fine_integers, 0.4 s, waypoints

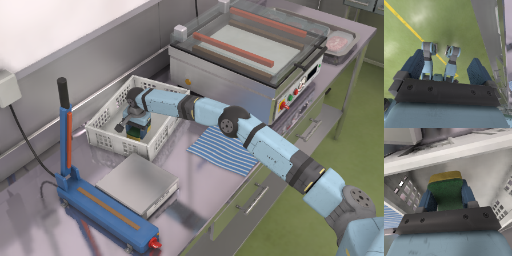R 626 -866 927, 8 -6 -100, 85 -52 10, 49. L 575 -14 1071, 0 0 -100, 0 -100 0, 94. Camera 609 420 2071, -11 -74 -66, -99 15 1
62607,-86551,92679,26597,14956,625,4853,57523,-1401,107073,-31410,-2,4,9400

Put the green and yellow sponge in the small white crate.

62577,-86457,92020,26598,14957,621,4500,57532,-1403,107067,-31411,0,6,9400
